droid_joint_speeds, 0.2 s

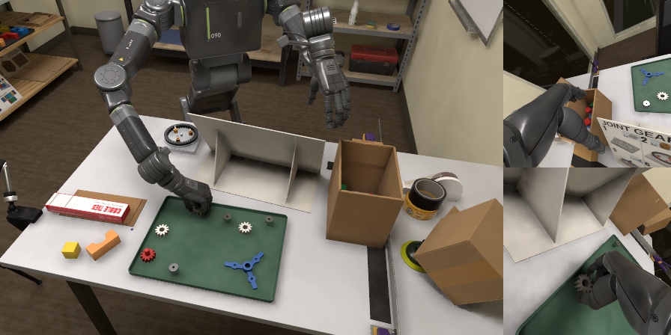R joints 66 39 -86 54 120 -55 -80, 546 -254 19, 0 0 -100, 24 97 0, 20, tips 15 22 124, 15 70 126, 6 44 73, -10 40 65, -21 39 59. L joints 71 4 -30 76 19 -103 29, 621 83 351, 0 0 -100, -100 0 0, 96, tips 15 12 123, 21 -106 124, 4 -106 125, -13 -107 122, -28 -104 102. Torso joints 307. Base. Camera 1291 -379 871, -69 28 -67, 36 93 2

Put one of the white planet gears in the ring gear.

[0.00, 0.00, 0.00, 0.00, 0.00, 0.00, 0.00, 0.97, 0.002, 0.018, -0.003, 0.001, -0.016, -0.003, 0.000, 0.000, -0.008, 0.000, 0.000, -0.008, 0.001, 0.000, -0.007, 0.00, 0.00, 0.00, 0.00, 0.00, 0.00, 0.00, 0.00, 0.000, 0.000, 0.000, 0.000, 0.000, 0.000, 0.000, 0.000, 0.000, 0.000, 0.000, 0.000, 0.000, 0.000, 0.000, 0.000, 0.000, 0.000, 0.00]
